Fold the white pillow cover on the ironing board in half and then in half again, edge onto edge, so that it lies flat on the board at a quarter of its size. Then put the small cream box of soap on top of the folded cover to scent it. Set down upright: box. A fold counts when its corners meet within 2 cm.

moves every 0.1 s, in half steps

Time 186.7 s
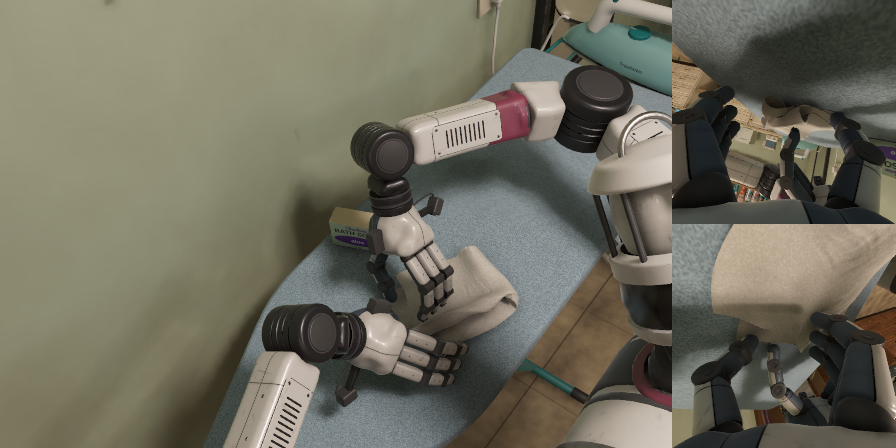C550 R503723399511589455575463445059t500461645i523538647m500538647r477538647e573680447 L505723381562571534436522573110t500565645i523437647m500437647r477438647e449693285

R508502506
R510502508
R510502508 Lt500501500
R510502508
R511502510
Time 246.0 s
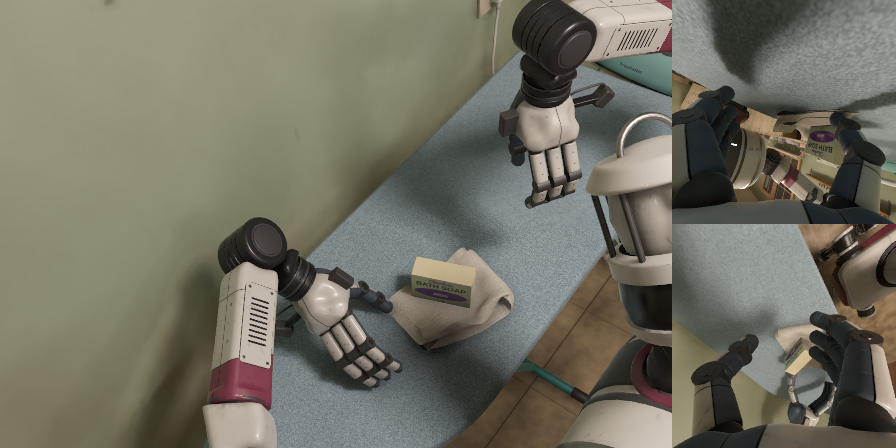C550 R549687423500600500532501405060t500460645i523537647m500538647r477538647e617658452 L492723383568570481507520598110t500565645i523437647m500437647r477437647e457693316

R482504494494496501500
R465508484488494503500
R451510475481492505500
R439512469476490504500
R430514463475486506500
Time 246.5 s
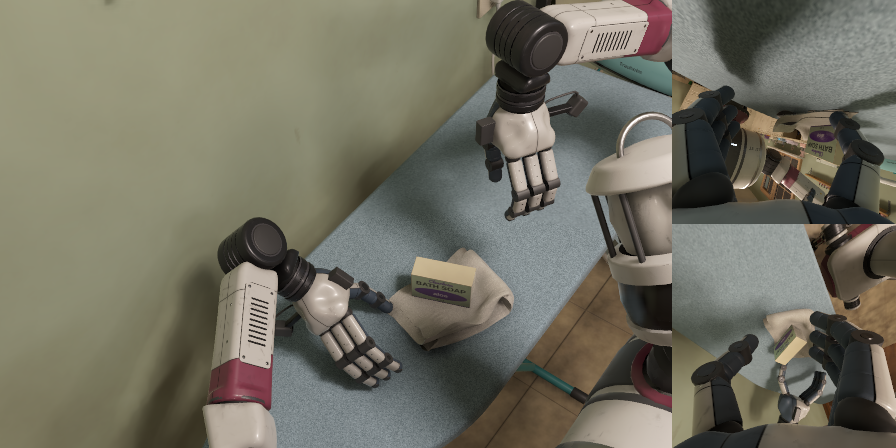C550 R539689418498599487538489408060t500460645i523537647m500538647r477538647e610659452 L492723383568570481507520598110t500565645i523437647m500437647r477437647e457693316

R423518461473486506500e438522500
R421520461473488506500e436526499
R423524461473488506500e437528496
R423532463479490505500e439528494
R426538464482492504500e440528492
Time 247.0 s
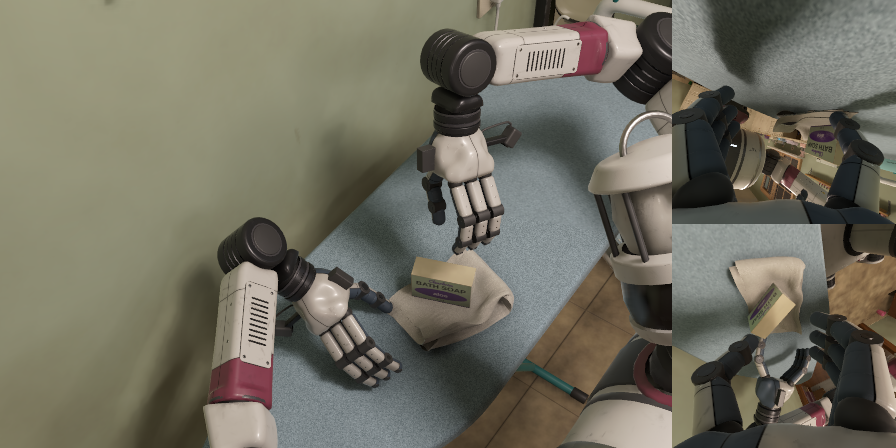C550 R518695407497593464549471418060t500460645i523537647m500538647r477538647e592665451 L492723383568570481507520598110t500565645i523437647m500437647r477437647e457692316

R428542466485492506500e440530490 Lt500500499
R433546469485494506500e446534490
R453560476488496503500e464538494
R476572485e486538501
R494570493e502534508
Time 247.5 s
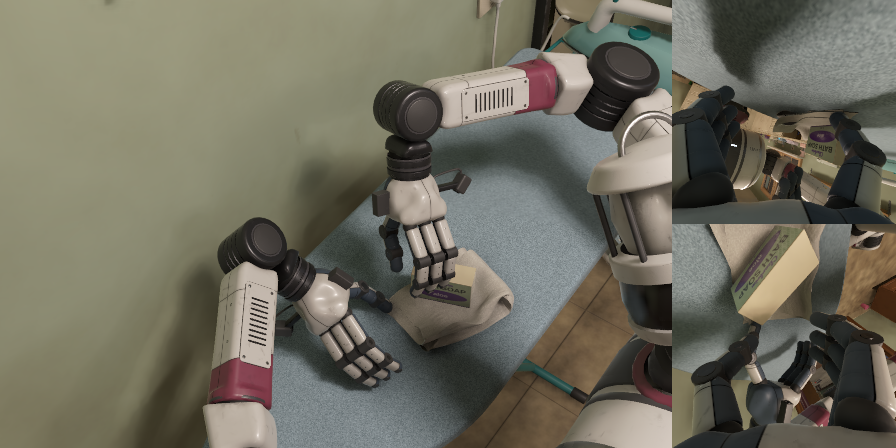C550 R504709399497589454554463424060t500460645i523537647m500538647r477538647e580674449 L492723383568570481507520598110t500565644i523437647m500437647r477437647e457692316

R503560497e508530508
R504542499
R504528499 L500502500t500500501
R502520500
R500518502 Lt500499501
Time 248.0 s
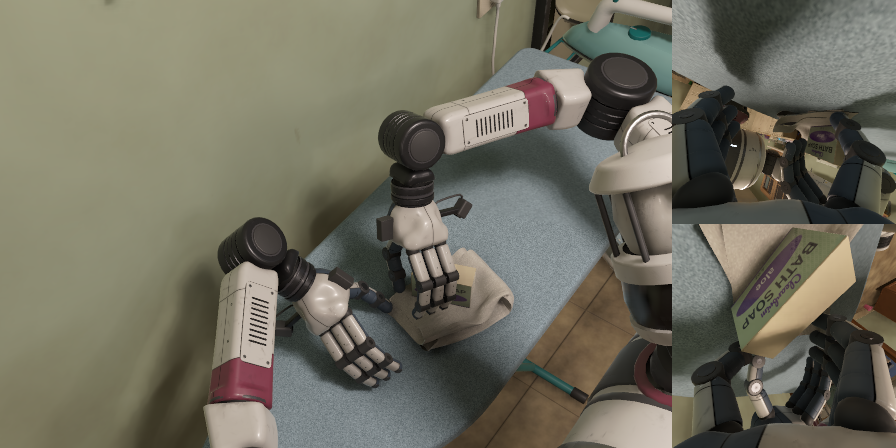C550 R505720399496589454554463424060t500460645i523537647m500538647r477538647e582679451 L492723383568570481507520598110t500565645i523437647m500437647r477437647e457692316

R500514502
R500510500
R500508500
R500506500
hold
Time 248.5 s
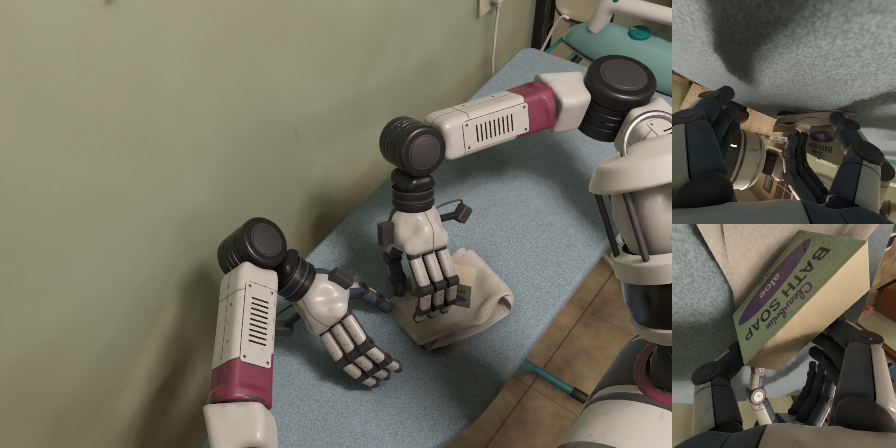C550 R505722399496589454554464424059t500461645i523537647m500538647r477538647e582680451 L492723383568570481507520598110t500565645i523437647m500437647r477437647e457692316

R500504500500500500500
R498504499
R497504497
R497504495t500499500
R497504495
R495502495
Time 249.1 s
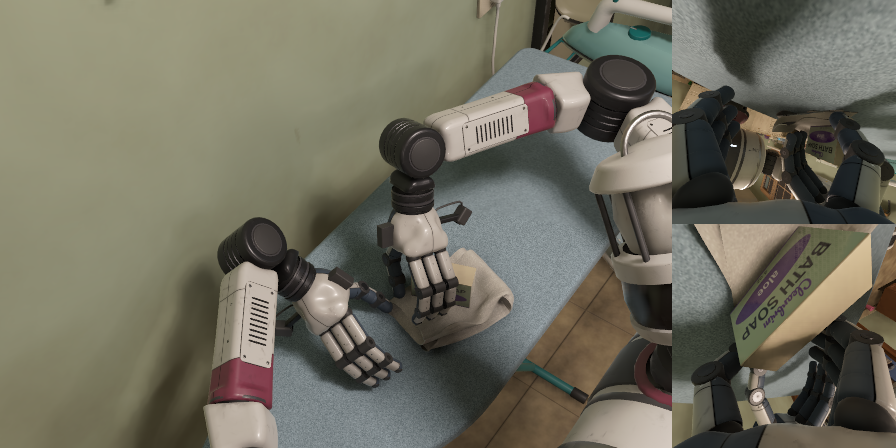C550 R505722398496589455554464424059t500461645i523537647m500538647r477538647e582680451 L492723383568570481507520598110t500565645i523437647m500437647r477437647e457692316

R494502493
R494504493t500499501
R497504495
R497502495
R494504493
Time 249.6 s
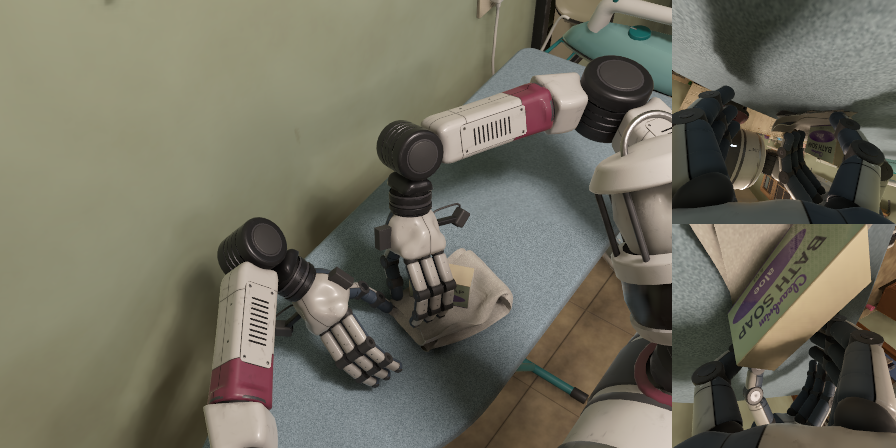C550 R504722397495589455554464424060t500460645i523537647m500538647r477538647e581679450 L492723383568570481507520598110t500565645i523437647m500437647r477437647e457692316

R494504493
R495504495t500499500
R497504495 Lt500499500
hold
hold
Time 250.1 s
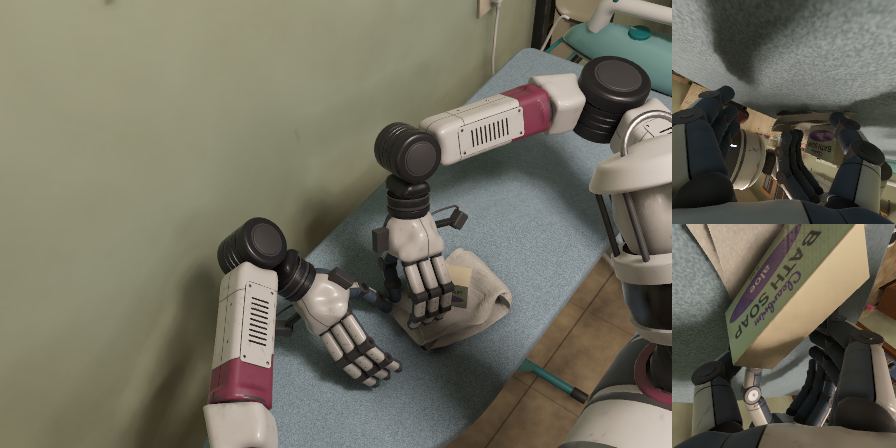C550 R503722396495589455553464423060t500460645i523537647m500538647r477538647e580679450 L492723383568570481507520598110t500565645i523437647m500437647r477437647e457692316

hold
L500498498
L497492497
L491484490
L483478481
L472474470t500501500
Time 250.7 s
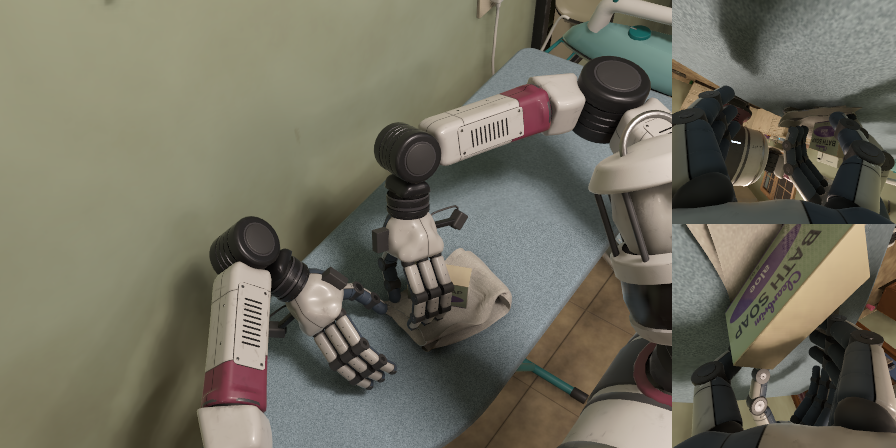C550 R503722396495589455554464424060t500460645i523537647m500538647r477538647e580679450 L489720380568571480506521598109t500564645i523437647m500437647r477437647e456690314

R500502498 L466472459e486492466
R500496498 L459468450e484494459
R500486498 L458468446
R498468500 L458466444
R497452505t500501500 L458466444t500499500
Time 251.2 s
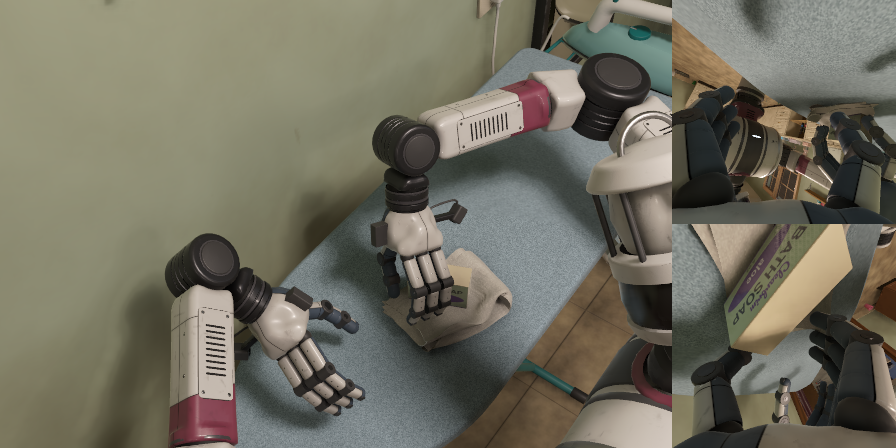C550 R503717396496589455554464424060t500460645i523537647m500538647r477538647e579678450 L478711367568571481506521598110t500565645i523437647m500437647r477437647e452687303

R500434508e499474494 L461470450e493476461
R505424511e501470494 L466476459e496466464
R520422524506502499500e514460497 L476480467e497464470
R535428535512506497500e529456501 L484486475e498476476
R548442548518510496500e543458506 L493494487
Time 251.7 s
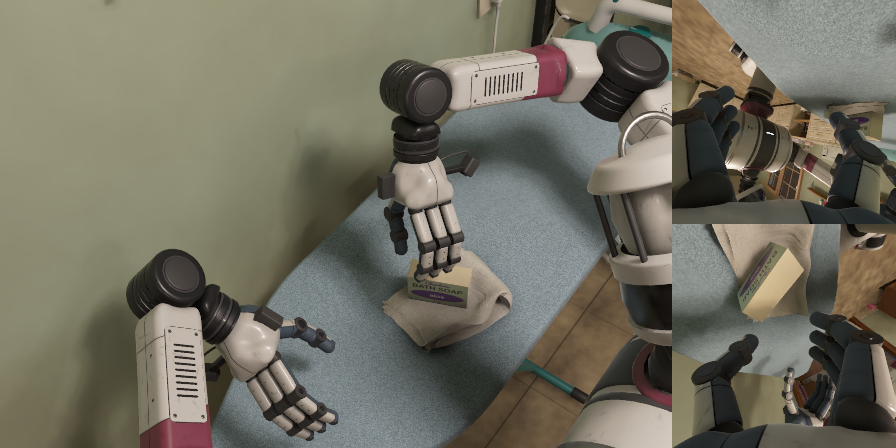C550 R508698402495591460551468420060t500460645i523537647m500538647r477538647e582668449 L471705357568570481506521598109t500564645i523437647m500437647r477437647e451680294

R557454556523510494500e549460507
R562460561525512494500e553464506
R562462561525512494500e552466504
R562470563523510494500
R563480565521510495500e562470502 L500502500500498500500
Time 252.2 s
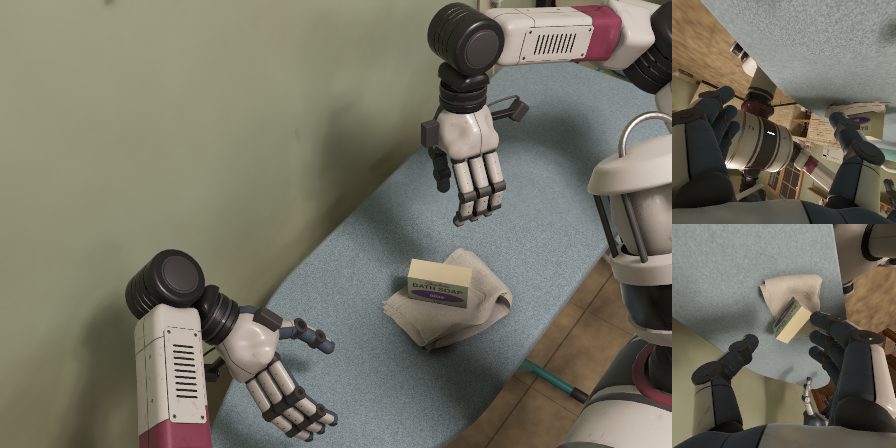C550 R524689419496598481541484410060t500460645i523537647m500538647r477538647e597659451 L471705357568570480507521598109t500564645i523437647m500437647r477437647e451680293

R563484567519510495500e564474501
R565484565519508495500
R557488560517508494500
R550490554517508494500
R540490540514506497500
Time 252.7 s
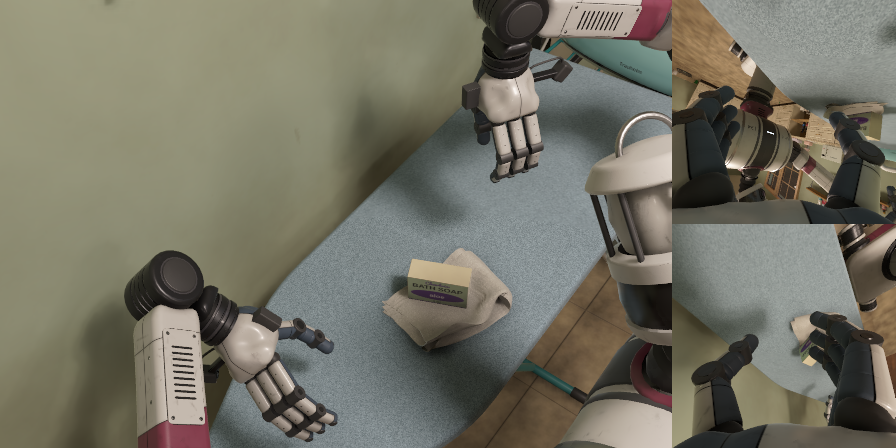C550 R540685435499600497534498406060t500460645i523537647m500538647r477538647e612656451 L471705357568570481506521598109t500564645i523437647m500437647r477437647e451680293

R530494530510504498500
R514498517
hold
hold
hold
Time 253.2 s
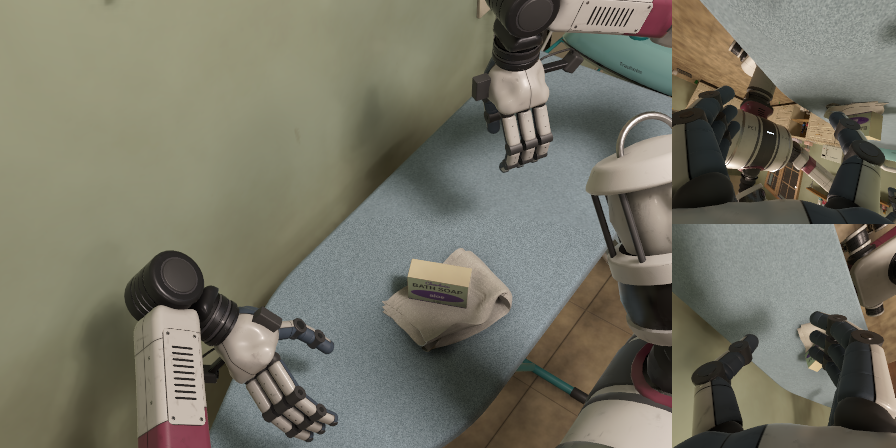C550 R542684438500600500533500405060t500460645i523537647m500538647r477538647e616655451 L471705357568570481506521598109t500564645i523437647m500437647r477437647e451680293

hold
hold
L506506515500502500500
L516512531
R500502502 L528520547
L534524556
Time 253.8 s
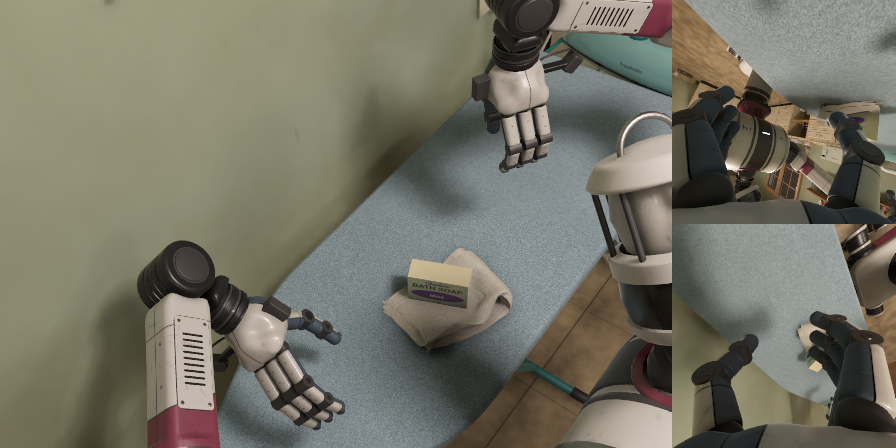C550 R542685438500600500533500405060t500460645i523537647m500538647r477538647e615655451 L474708363568570480507521598109t500564645i523437647m500437647r477437647e451681298

L538528565
L541530568
L543532568
L541532562e519520555
L536532549
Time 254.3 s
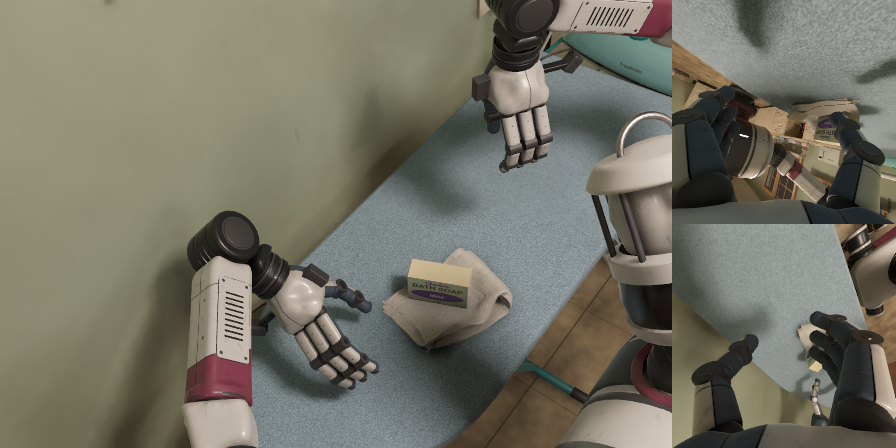C550 R542685438500600500533500405060t500460645i523537647m500538647r477538647e616655451 L485715380568570480507521597109t500564645i523437647m500437647r477437647e456684314

L531530536
L520526524
L514518515
L508508506
hold
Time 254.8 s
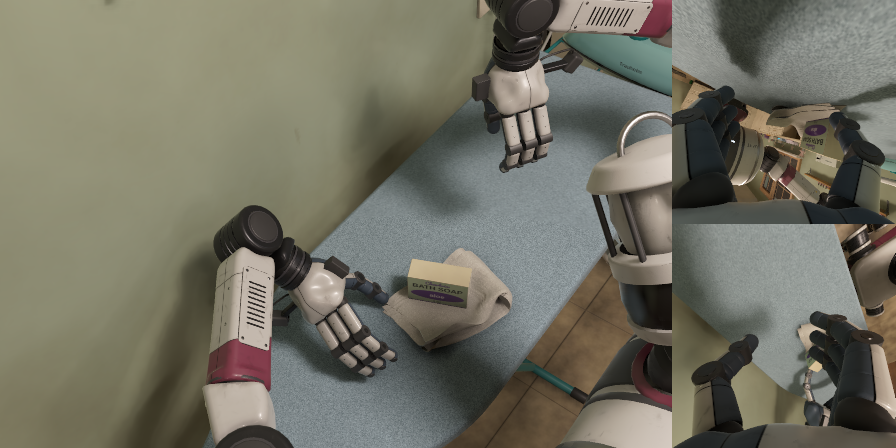C550 R542685438500600500533500405060t500460645i523537647m500538647r477538647e616655451 L490721386568570480507521598109t500564645i523437647m500437647r477437647e458686319

L500500500
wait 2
L498504500
L498510500
L500510500
L500508500
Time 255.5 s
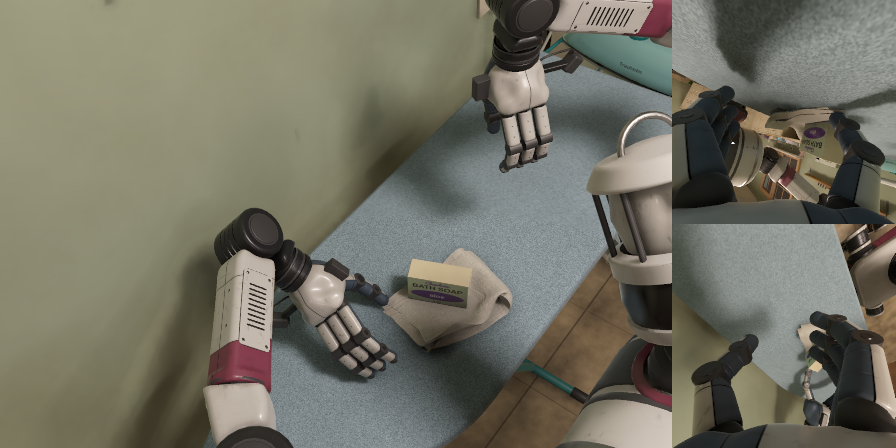C550 R542685438500600500533500405060t500460645i523537647m500538647r477538647e616655451 L490722387568570480507521598109t500564645i523437647m500437647r477437647e458687319

L500506500
hold
L500502500
hold
Lt500501500
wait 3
L500502498
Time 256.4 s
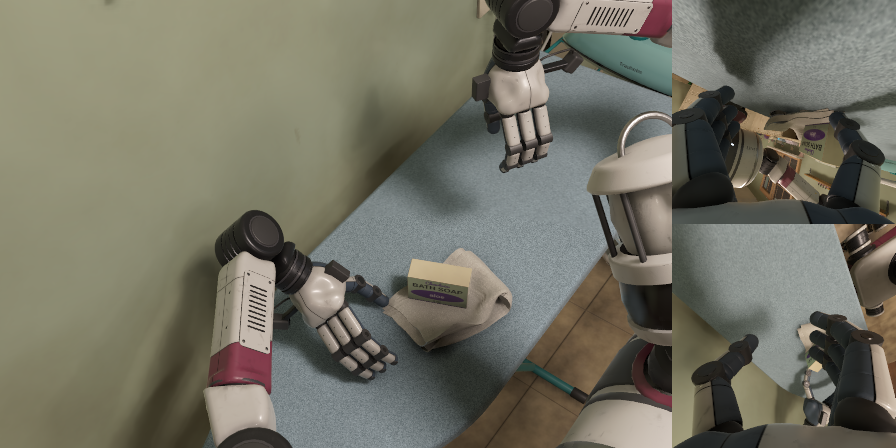C550 R542685438500600500533500405060t500460645i523537647m500538647r477538647e616655451 L490723386568570481507520598109t500564645i523437647m500437647r477437647e458687319

L499502494
L496502493
L496502491
L495502489
L497502488
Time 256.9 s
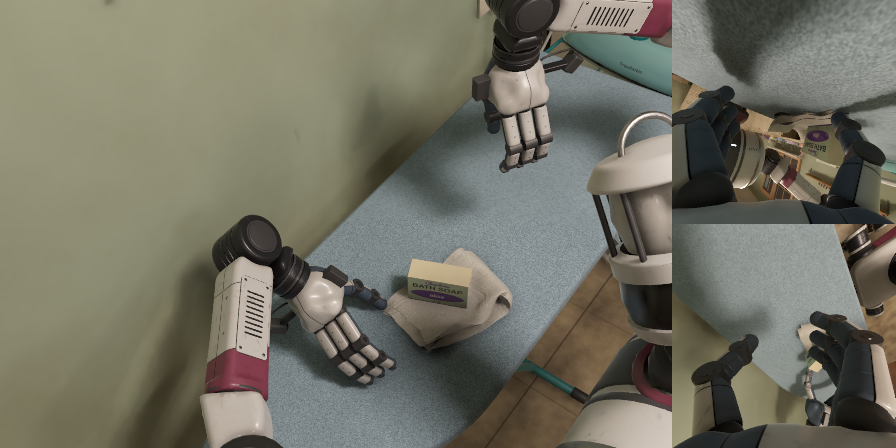C550 R542685438500600500533500405060t500460645i523537647m500538647r477538647e616655451 L490723384568570481507520598111t500566645i523437647m500437647r477437647e457688317

L498502490t500498500
hold
L499502496t500497501
L499502496
Lt500497501
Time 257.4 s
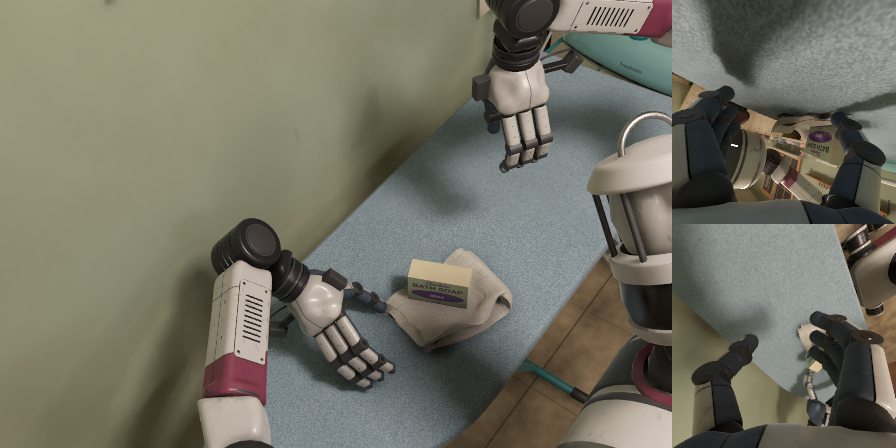C550 R542685438500600500533500405060t500460645i523537647m500538647r477538647e616655451 L489723383568571481507520598111t500566645i523437647m500437647r477437647e456688315

hold
Lt500496501
hold
L498498500
L497494503
L495488503
L492486500t500501500
L490486494
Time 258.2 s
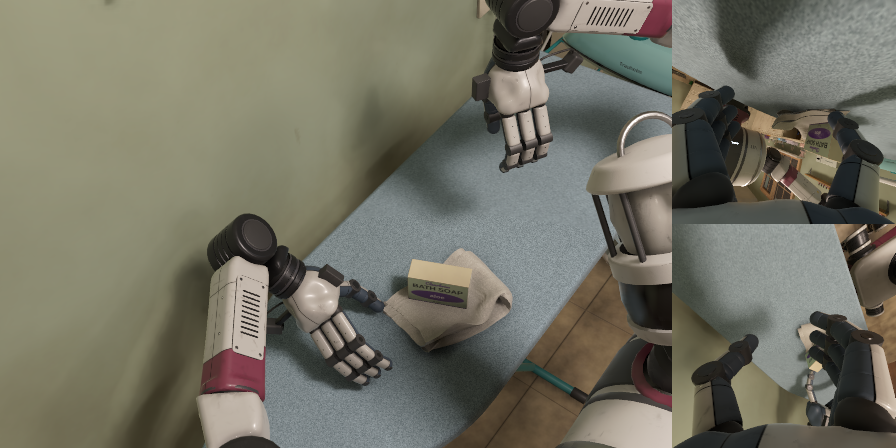C550 R542685438500600500533500405060t500460645i523537647m500538647r477538647e616655451 L488721384568570480507521598108t500563646i523437647m500437647r477437647e457686316

L489488488
L491492488
L494496491
hold
L500500498
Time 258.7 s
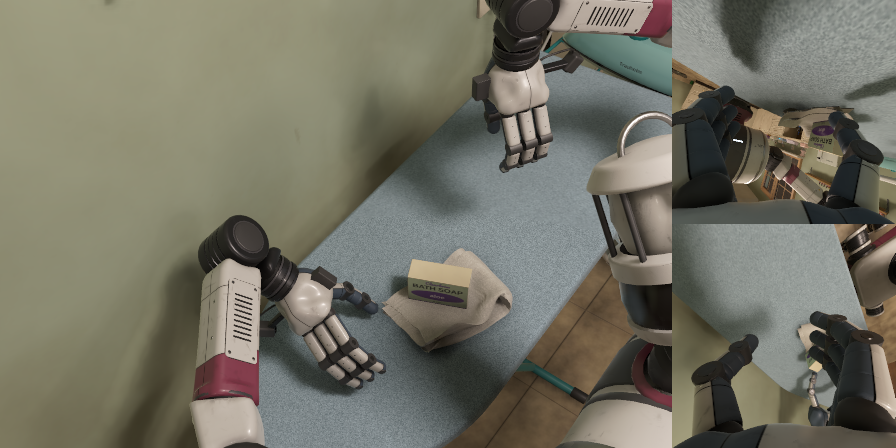C550 R542685438500600500533500405060t500460645i523537647m500538647r477538647e616655451 L486720381568570480507521598109t500564646i523437647m500437647r477437647e456685314

hold
hold
L511502502
L521504501
L523508501
L519510502
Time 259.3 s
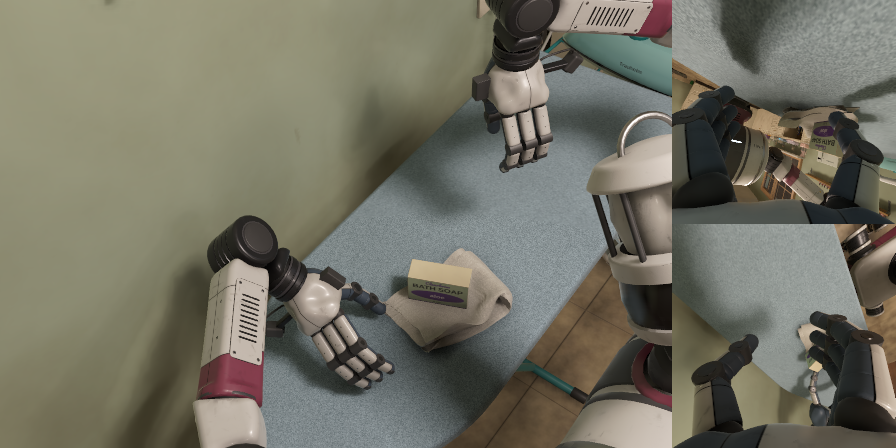C550 R542685438500600500533500405060t500460645i523537647m500538647r477538647e616655451 L490720381568570480507521598109t500564646i523437647m500437647r477437647e456686314

L511512502
L504514501
L500512500
L500508500
L500504500
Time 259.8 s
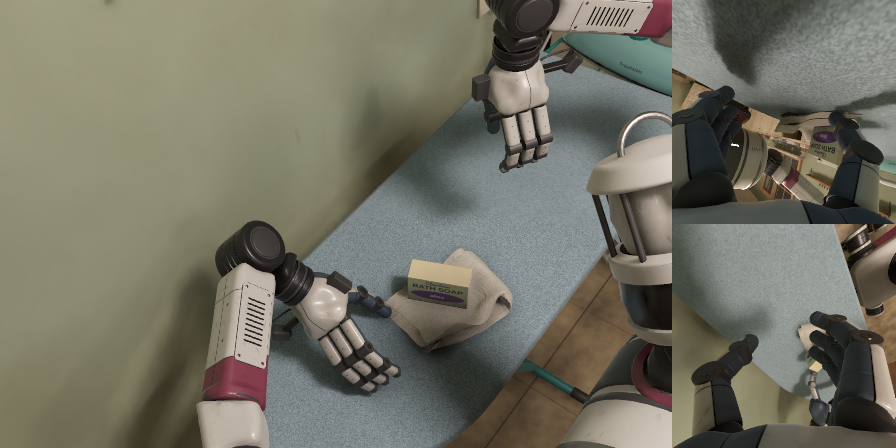C550 R542685438500600500533500405060t500460645i523537647m500538647r477538647e616655451 L491723382568570481507521598109t500564646i523437647m500437647r477437647e456687314

Lt500501499
L498504500
L497502503t500502499
L495502505
L496502507
L494502508
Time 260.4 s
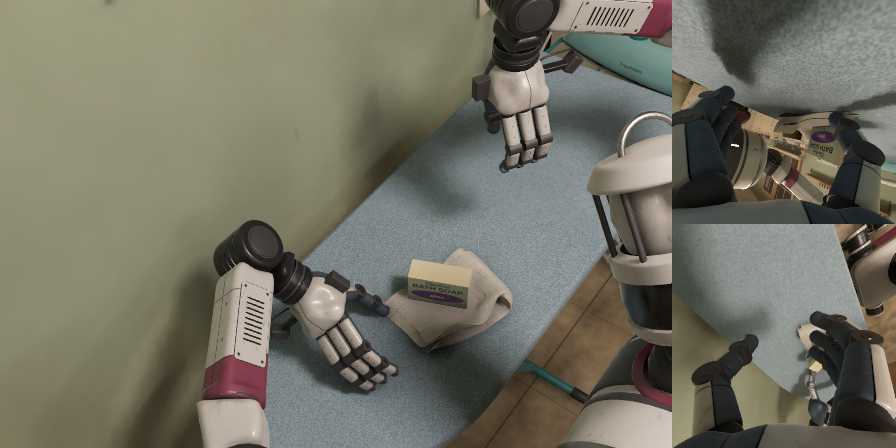C550 R542685438500600500533500405060t500460645i523537647m500538647r477538647e616655451 L490723382568570481507520598109t500564645i523437647m500437647r477437647e456687315

L494502508
L494502508t500503500
L494502508
L496502507
L497502505
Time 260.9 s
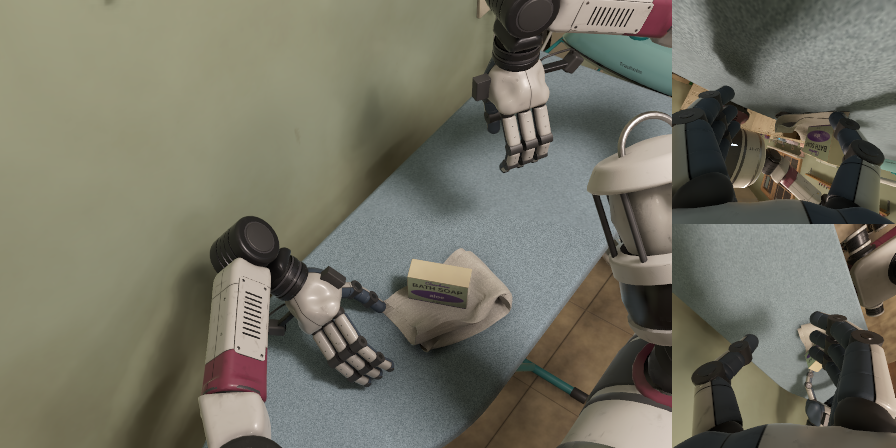C550 R542685438500600500533500405060t500460645i523537647m500538647r477538647e616655451 L489723384568570481507520598109t500564645i523437647m500437647r477437647e457687317

hold
Lt500503499
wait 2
L500502498t500503499
L499502496
L501500494
L501500494
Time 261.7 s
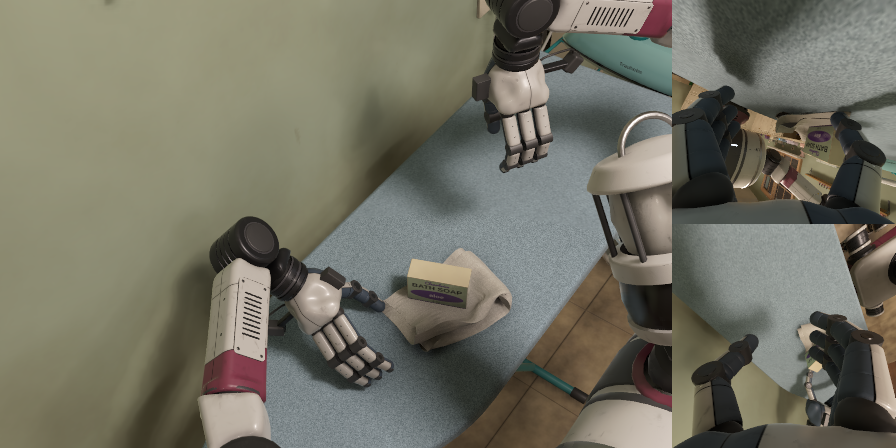C550 R542685438500600500533500405060t500460645i523537647m500538647r477538647e616655451 L489723384568570481507520598111t500566644i523437647m500437647r477437647e457687316

L499498496
L500494498
L498488499t500499500e502502501
Re496502501 L494484499t500498501
L489486496
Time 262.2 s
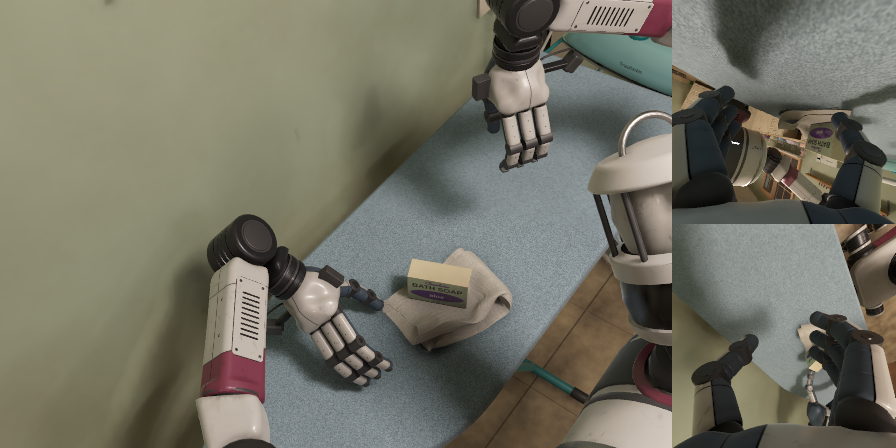C550 R543684438500600500533500405060t500460645i523537647m500538647r477538647e616655451 L488721383568570480507521598112t500566644i523437647m500437647r477437647e457687316

L486488495
L488488493t500499500
L492492494
L495498497
hold
